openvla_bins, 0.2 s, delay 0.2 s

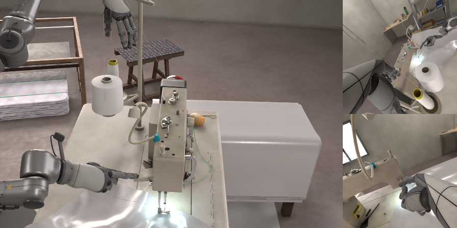R -168 172 1222, 35 11 93, 88 28 -37, 0, tips 27 85 102, 33 119 131, 5 43 73, -10 41 63. L -188 -255 1442, -5 85 53, -67 -42 61, 104, tips 9 10 133, 25 -112 135, 6 -113 135, -11 -113 131. Camera 936, 5 -85 -53

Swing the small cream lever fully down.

129 132 130 128 128 128 0 128 128 128 127 128 129 128 128 127 128 128 128 128 128 128 128 128 128 255 128 128 128 128 128 128 128 128 128 128 128 128
